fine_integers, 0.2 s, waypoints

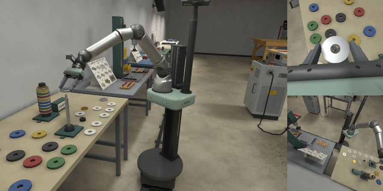R 768 -72 268, 68 26 -68, 36 -93 0, 67. Base. Camera 1192 971 601, -66 -68 -33, -72 69 3
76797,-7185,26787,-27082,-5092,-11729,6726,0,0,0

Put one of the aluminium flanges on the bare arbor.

77067,-6613,25987,-27061,-5089,-11749,5732,-11,-3,-4
